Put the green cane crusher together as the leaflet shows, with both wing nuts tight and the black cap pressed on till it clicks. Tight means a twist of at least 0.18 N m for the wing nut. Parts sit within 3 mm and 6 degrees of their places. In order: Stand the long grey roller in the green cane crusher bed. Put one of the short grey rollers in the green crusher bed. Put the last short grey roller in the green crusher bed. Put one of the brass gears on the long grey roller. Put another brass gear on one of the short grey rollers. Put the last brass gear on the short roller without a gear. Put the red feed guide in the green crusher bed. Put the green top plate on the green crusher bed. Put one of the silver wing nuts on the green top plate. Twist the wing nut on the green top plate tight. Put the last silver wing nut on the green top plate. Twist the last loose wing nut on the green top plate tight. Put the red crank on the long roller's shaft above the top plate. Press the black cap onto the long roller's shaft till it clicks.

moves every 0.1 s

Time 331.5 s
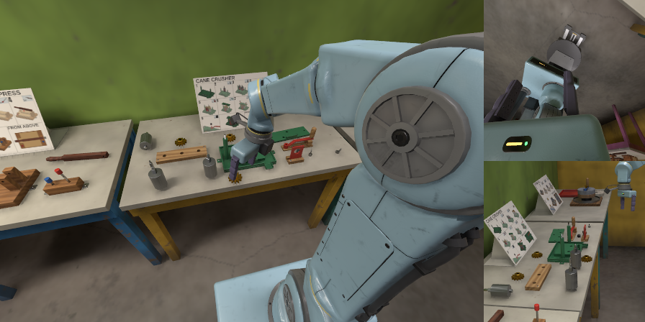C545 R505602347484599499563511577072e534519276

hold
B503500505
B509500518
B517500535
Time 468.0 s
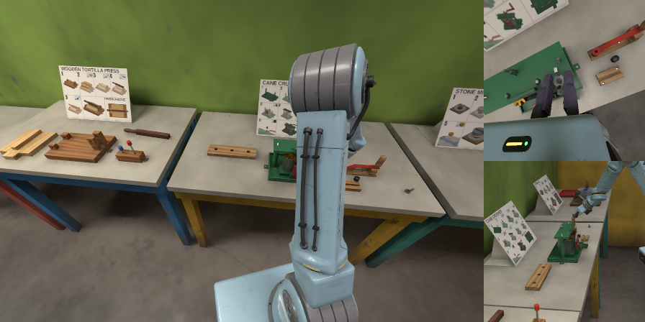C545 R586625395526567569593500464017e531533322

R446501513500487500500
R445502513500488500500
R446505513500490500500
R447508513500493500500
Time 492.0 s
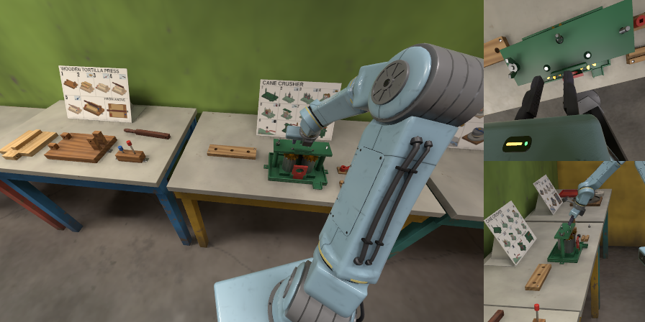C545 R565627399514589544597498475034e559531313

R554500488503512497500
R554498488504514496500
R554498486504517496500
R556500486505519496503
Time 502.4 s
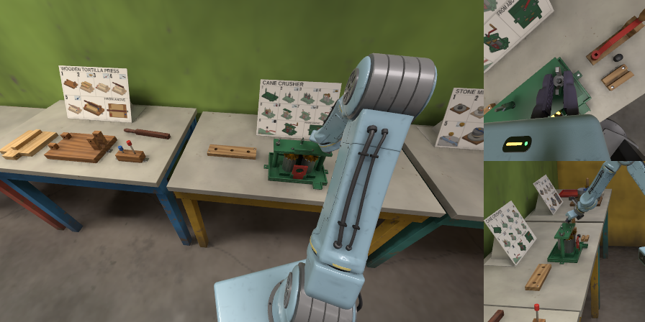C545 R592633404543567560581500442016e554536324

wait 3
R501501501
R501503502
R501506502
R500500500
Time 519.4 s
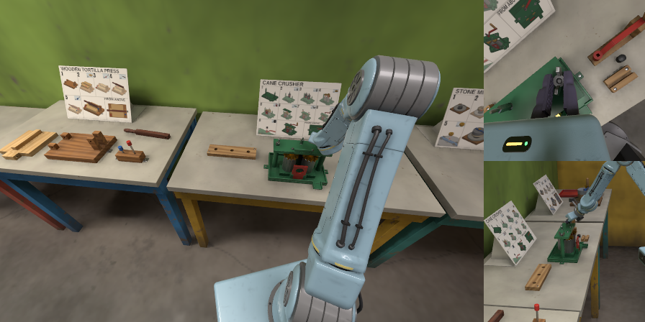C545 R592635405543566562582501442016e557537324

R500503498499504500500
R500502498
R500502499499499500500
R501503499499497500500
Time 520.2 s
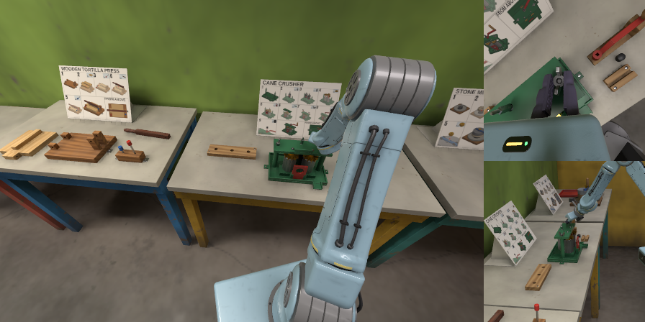C545 R592635405545566561580501440016e556537325

R503502497500501500500
R503502497499498500500
R503503497499497500500
R502502497
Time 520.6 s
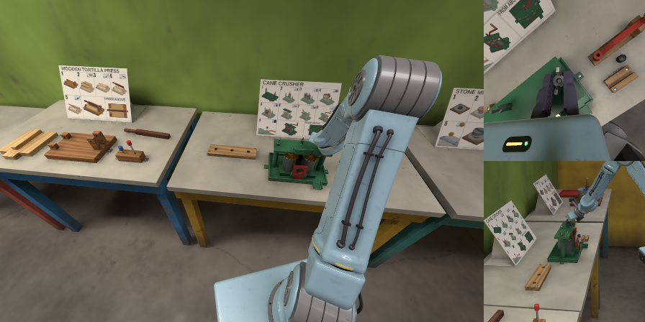C545 R592635405543566562582501443016e558537324

R502501498
R501499500499500500500
R500499501
R500501501500499500500
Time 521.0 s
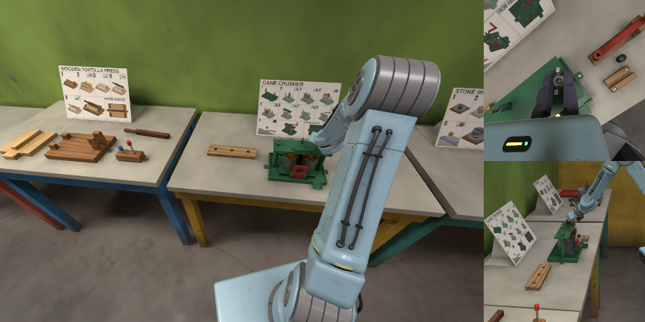C545 R592635405542566562582501443016e557537324

R500502501
R500503501
R499504501
hold
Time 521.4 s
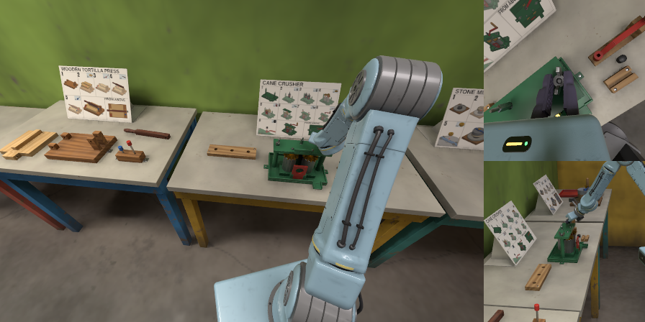C545 R592635405542566562582501443016e558537324

R499503501
hold
hold
R500500500500500500500
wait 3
R500500501500500500514
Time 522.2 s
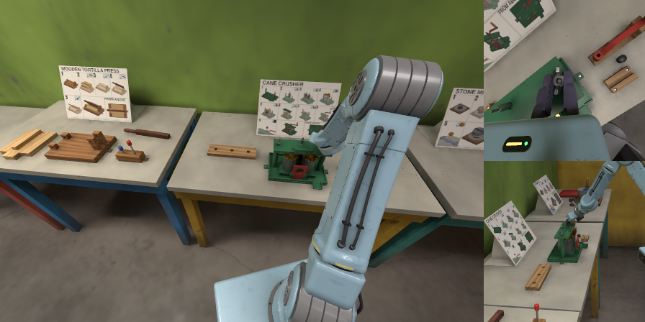C545 R592635405542566562582501443016e558537324

hold
hold
hold
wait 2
R501502499500501500500
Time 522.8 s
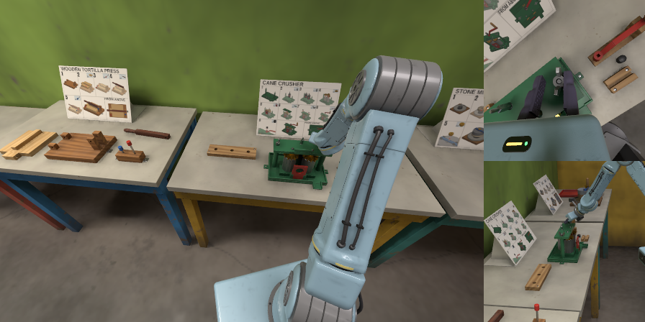C545 R592635405542566562582501443031e558537324

R502503496499501500507
R498501490494501503500
R491497486491501506512
R489497491492500505500
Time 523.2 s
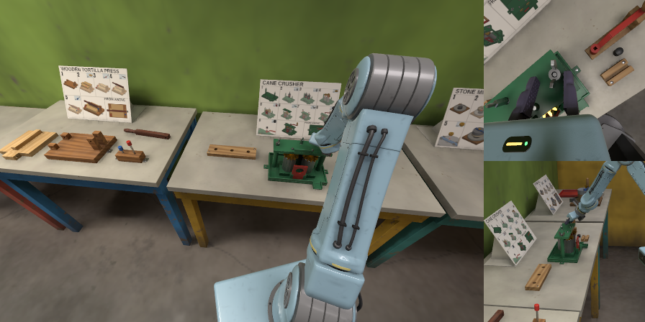C545 R591635401540572556582500442043e553535323

R493499497494500503500
R494500501496500503500
R494502501496501503500
R495503500495501503500
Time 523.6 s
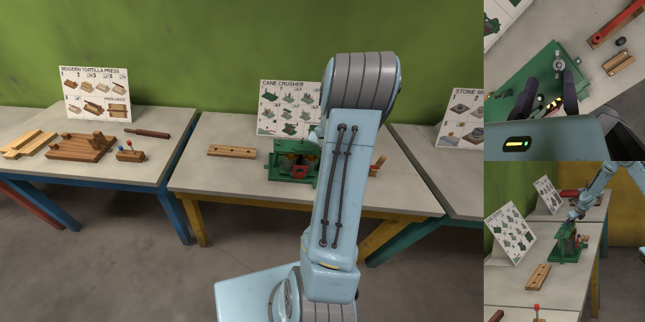C545 R588635401536578551581500442043e541536327

R492498503496500503500
R492496505495500504500
R491498508493500505500
R491501511491500505500
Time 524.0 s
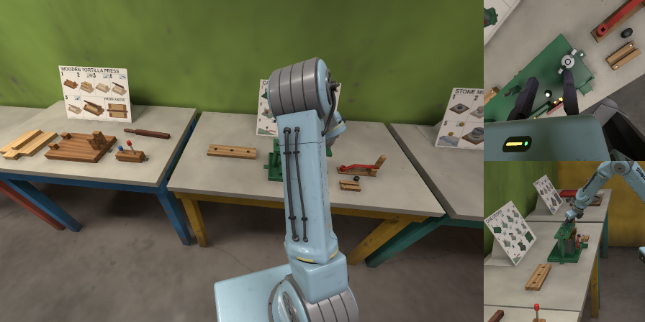C545 R584634403531584544582500442043e523542334

R494502511489500506500
R500502512491500505500
R505502514
R510501515499500501500
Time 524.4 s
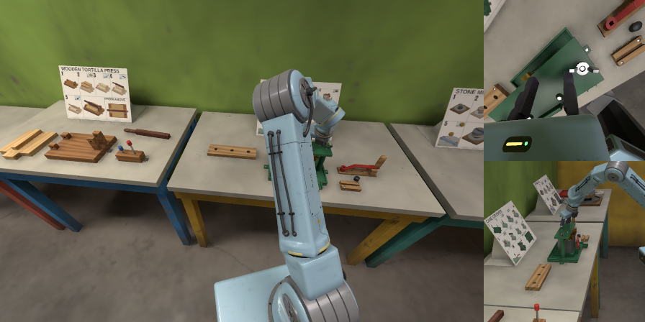C545 R584635408525591534582499442043e519549341

R513501515
R516500509
R518500500
R516499492
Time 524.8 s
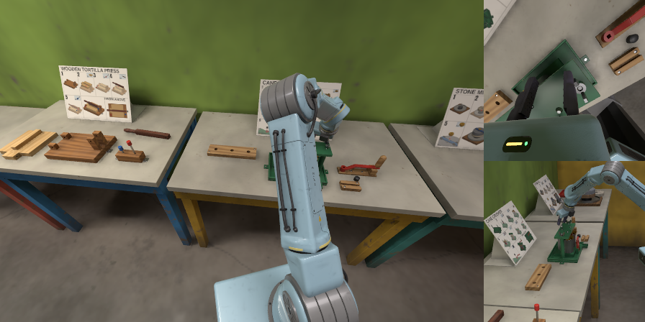C545 R590635412525591534582499442043e524552344

R513499486
R505499482
R497499481
R490500482
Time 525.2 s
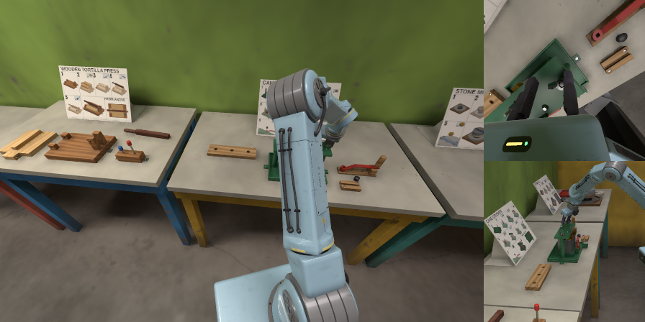C545 R593634406525591534582499442043e526549341

R485501482
R484500489
R482500499
R484500507
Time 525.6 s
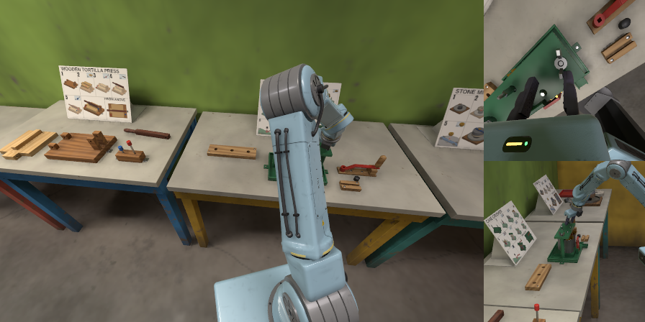C545 R586634401525591534581499442043e521546337

R486500512
R493500515500500500500
R502500517
R509500517
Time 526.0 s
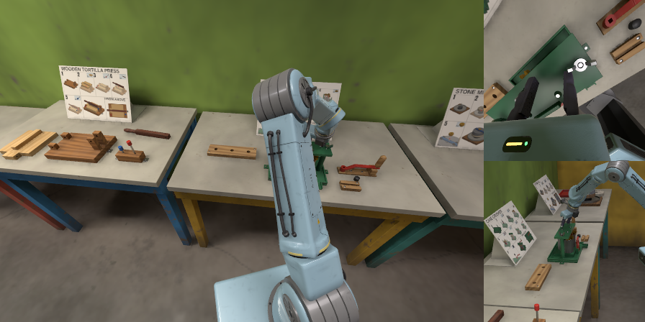C545 R583634407525591533581499442043e519549340

R513500517
R515500511
R517500502
R517499494
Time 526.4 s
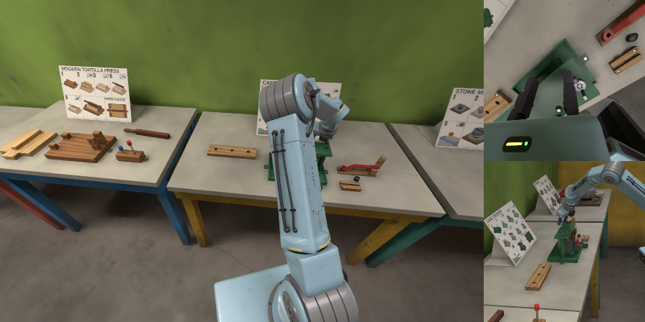C545 R589635412525591534581499442043e523552344

R515499489
R509500485
R500501482
R491501483
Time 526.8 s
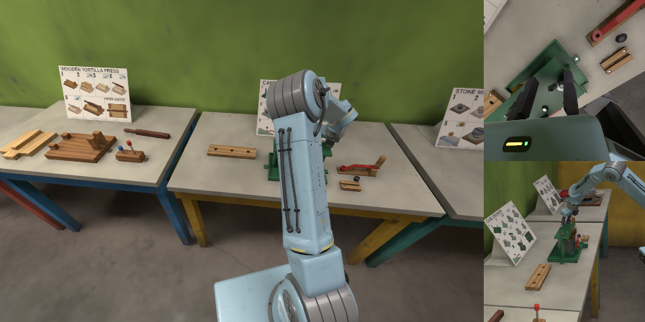C545 R593634406525591534581499442043e526549341

R488501483
R490501487
R495500495
R499501499
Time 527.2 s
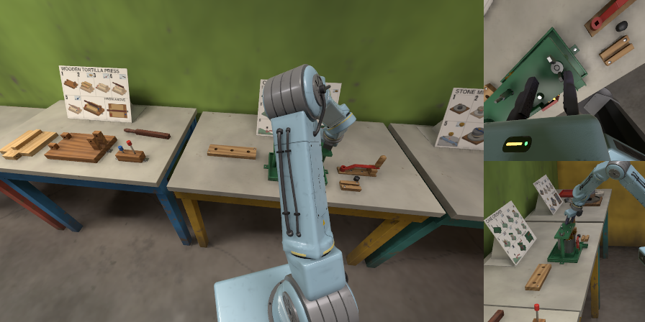C545 R589635401525591534581499442043e523546338

hold
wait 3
R500500501
R500500502
hold
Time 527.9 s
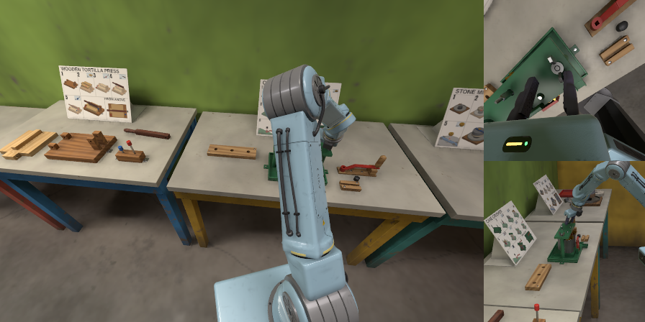C545 R589635401525591534581499442043e523546338

hold
hold
R492500502
R485500504
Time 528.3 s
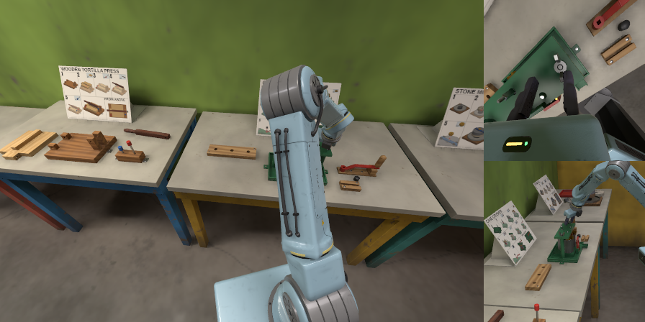C545 R587635402525591534581499442043e522546338

R483501509
R485501514
R494500517
R505499517
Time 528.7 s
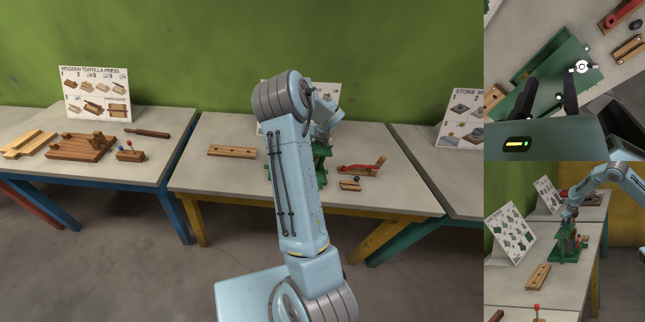C545 R583635408525591533581499442043e519549340

R511499516
R511499515
R514500507
R517501498
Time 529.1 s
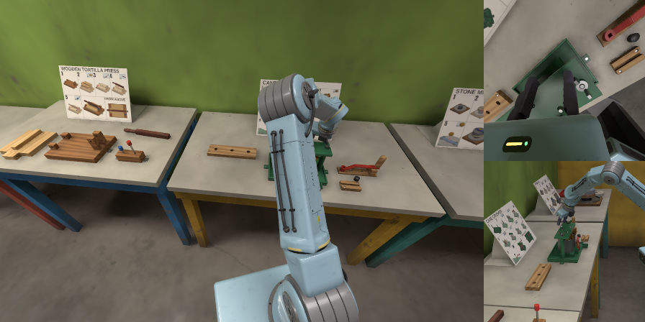C545 R589635412525591534581499442043e522553344

R517500490
R514500485
R505500483
R497501482
